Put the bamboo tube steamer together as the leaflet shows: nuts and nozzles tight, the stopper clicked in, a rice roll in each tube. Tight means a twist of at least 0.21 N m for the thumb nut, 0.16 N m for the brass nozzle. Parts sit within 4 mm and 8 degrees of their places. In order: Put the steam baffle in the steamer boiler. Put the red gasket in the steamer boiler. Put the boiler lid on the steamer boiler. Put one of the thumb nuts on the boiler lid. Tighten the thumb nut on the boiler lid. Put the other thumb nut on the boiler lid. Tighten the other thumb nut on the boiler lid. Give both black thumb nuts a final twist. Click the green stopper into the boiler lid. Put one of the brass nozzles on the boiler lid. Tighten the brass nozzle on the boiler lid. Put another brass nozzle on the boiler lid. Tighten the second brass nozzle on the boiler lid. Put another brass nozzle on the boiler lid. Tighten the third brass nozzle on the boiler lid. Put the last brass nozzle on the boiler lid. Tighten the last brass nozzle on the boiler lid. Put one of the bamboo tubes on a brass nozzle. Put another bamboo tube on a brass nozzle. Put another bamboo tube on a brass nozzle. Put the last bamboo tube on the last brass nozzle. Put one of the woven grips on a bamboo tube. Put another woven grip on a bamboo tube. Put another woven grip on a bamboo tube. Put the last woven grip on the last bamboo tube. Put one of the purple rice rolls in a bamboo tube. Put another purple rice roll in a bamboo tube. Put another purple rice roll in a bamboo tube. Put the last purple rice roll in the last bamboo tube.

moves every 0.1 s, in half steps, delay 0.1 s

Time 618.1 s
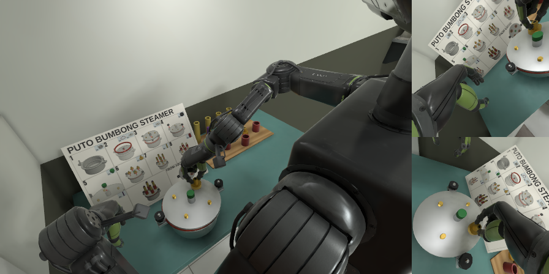C538 R483633362499600499401499511000t507538624i523559625m507544569r490542562l479540556e559572417 L438626315500600500536500407041t515481624i523425625m506425625r490460566l478461560e484633266

Rt508504499i495495498
Rt507505498
Rt504498500i497500500
Rt503496500i499502500
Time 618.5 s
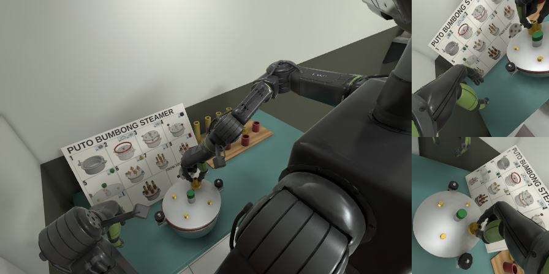C538 R483633362499600499401499511003t514535624i516561625m507544569r490542562l479540556e559572417 L438626315500600500536500407041t515481624i523425625m506425625r490460566l478461560e484633266

Rt502494500i499504500
Rt499495500i501503499
Rt494498500i506502499
R502500500t488502500i510498500
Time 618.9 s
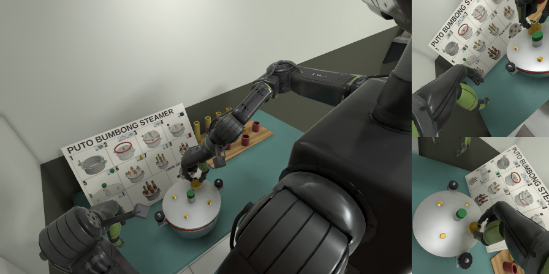C538 R484633362499600499401499511010t516529624i515564625m507544569r490542562l479540556e559572417 L438626315500600500536500407041t515481624i523425625m506425625r490460566l478461560e484633266

Rt487506500i512495500
Rt491507500i508493500
Rt498508500i502493500
Rt505508500i497492499
